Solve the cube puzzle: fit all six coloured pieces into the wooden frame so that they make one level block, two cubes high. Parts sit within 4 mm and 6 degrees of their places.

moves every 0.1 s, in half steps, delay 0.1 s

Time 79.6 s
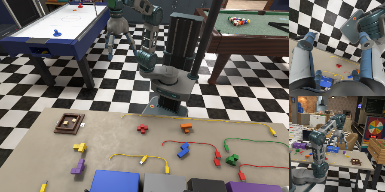C547 R469592426500600500589500455160t500407658i593500658m500593658r407500658e512564471

hold
R500496500
R500482500e500482500
R500466500e501464502
R500454500e500454500
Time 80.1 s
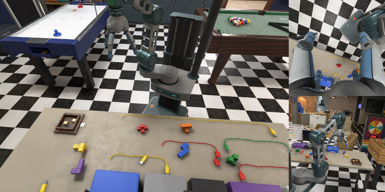C547 R469590426500600500589500455160t500407658i593500658m500593658r407500658e512563470

R500446500e498456494
R499448498e498458494
R500456500e499458498
R500460500e501458502
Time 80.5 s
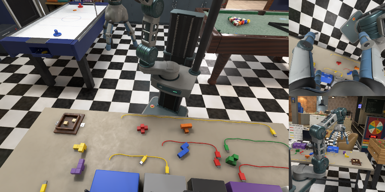C547 R469579426500600500589500455160t500407658i593500658m500593658r407500658e512553470

R500458500e501458502
R500462500e501458502
R500474500e505462507
hold
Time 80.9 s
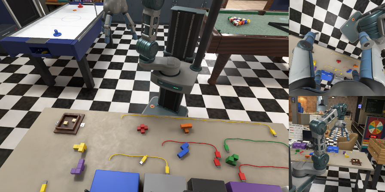C547 R469571426500600500589500455160t500407658i593500658m500593658r407500658e512544470

hold
hold
hold
hold
B502500499
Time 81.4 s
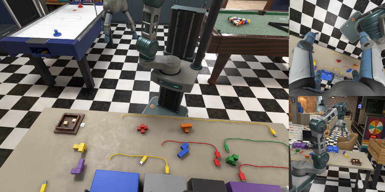C547 R469570426500600500589500455160t500407658i593500658m500593658r407500658e512542471

B512500495
B527500488
B540499482
B547499478
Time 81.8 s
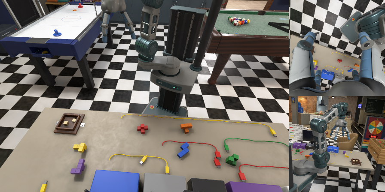C547 R466570423500600500588500453160t500407658i593500658m500593658r407500658e510542466

B549499479
B544499482
B532500486
B516500494
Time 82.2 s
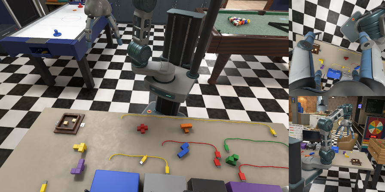C547 R452570409500600500585500447160t500407658i593500658m500593658r407500658e499542451

hold
hold
hold
hold
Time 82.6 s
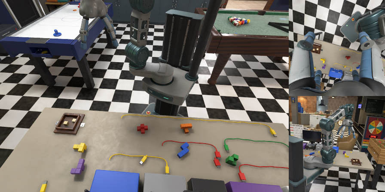C547 R450570408500600500584500447160t500407658i593500658m500593658r407500658e497542448

hold
hold
Ri503500499r497500499
Ri512500494r488500494
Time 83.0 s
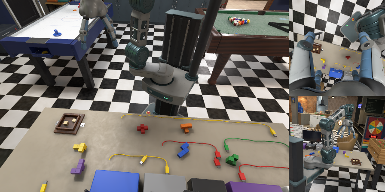C547 R450570407500600500585500447160t500407658i593500658m500593658r407500658e497542448

Ri519500490r481500490
Ri521500488r479500488
Ri518500488r482500488
Ri513500490r487500490
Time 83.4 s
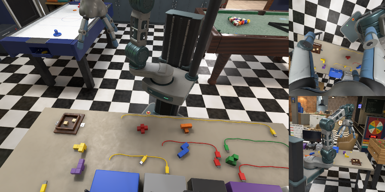C547 R450570407500600500585500447160t500407658i612500648m500593658r388500648e497542448

Ri508500493r492500493
Ri506500495r494500495
Rt500502500m500498500
R503512489500504500500t500512500m500488500
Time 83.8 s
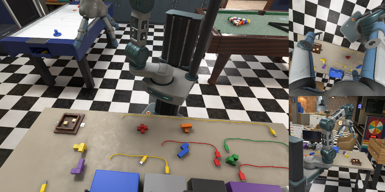C547 R450570408500600500585500447160t500407658i623500639m500593658r377500639e497542448

R507528476500510500500
R515550456500516500500t500511500m500489500
R524570439500522500500t500511499m500490499
R534582428500526500500t500511500m500489500
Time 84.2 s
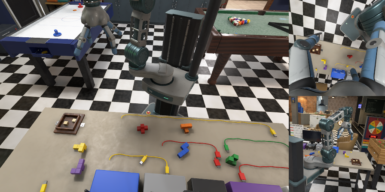C547 R452578401500600500579500439141t500420658i624500638m500581658r376500638e498542448

R540588422500528500500t500511500m500489500
R545590422498530501500t500512500m500489500
R549590422497530499500t500512500m500489500
R555588424497528499500t500511500m500489500e479498482
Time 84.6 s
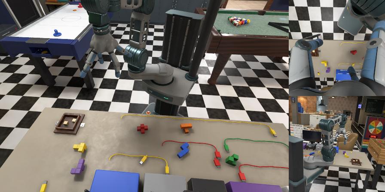C547 R461597384500600501564501423114t500435658i624500638m500568658r376500638e498543446

R560590425498528501500t500512500m500489500
R562590433498528501500t500512500m500489500
R564592437497528499500t500512500m500488500
R566594440497526499500t500512500m500488500
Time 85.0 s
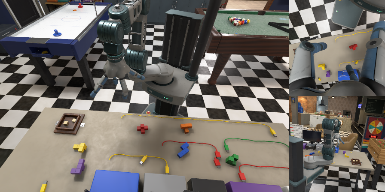C547 R474617369499600501547501412087t500449658i624500638m500555658r376500638e494542439

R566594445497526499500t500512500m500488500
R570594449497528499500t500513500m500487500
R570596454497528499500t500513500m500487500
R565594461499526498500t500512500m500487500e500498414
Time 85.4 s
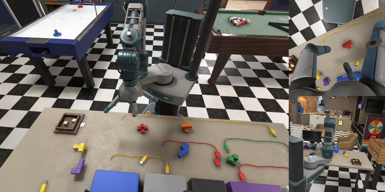C547 R488637358499600501527501404058t500464658i624500638m500541658r376500638e493541425

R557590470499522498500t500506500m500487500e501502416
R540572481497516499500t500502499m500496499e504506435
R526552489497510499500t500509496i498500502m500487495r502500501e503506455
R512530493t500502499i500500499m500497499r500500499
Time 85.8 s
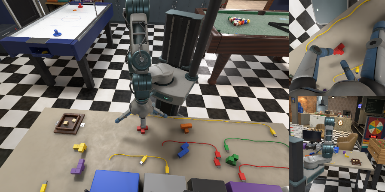C547 R499654352499600501513501401038t500473657i624500638m500530658r376500638e494542407

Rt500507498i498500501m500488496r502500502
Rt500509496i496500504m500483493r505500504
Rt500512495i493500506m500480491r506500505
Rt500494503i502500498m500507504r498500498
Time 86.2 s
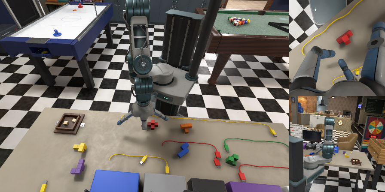C547 R500657352500600500512500401013t500483653i621500641m500515652r379500641e494542404

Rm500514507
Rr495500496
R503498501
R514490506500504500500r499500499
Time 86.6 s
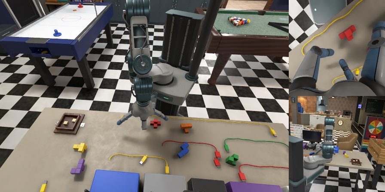C547 R500657352500600500512500401030t500475657i623500638m500524657r377500638e494542404

R530482514500510500500
R551486523500516500500
R563498530500520500500e505502518
R553512524500518500500e505506504
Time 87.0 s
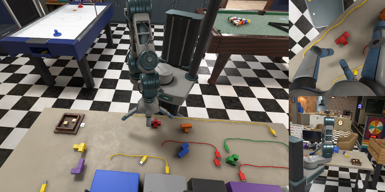C547 R508654355500600500503500400032t500474658i624500638m500525657r376500638e495541408

R534518518499510498500e506506494
R517514507501504497500
hold
hold
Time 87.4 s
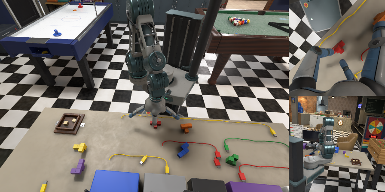C547 R515657358500600500496500400032t500474658i624500638m500525657r376500638e496542408

hold
R512500505500502500500
R524500510500504500500
R521498509
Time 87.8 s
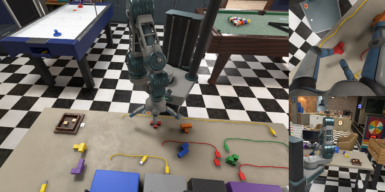C547 R516657359500600500495500400032t500474658i624500638m500525657r376500638e496542408

hold
R500500500500500500500
hold
R500502500
R500510500
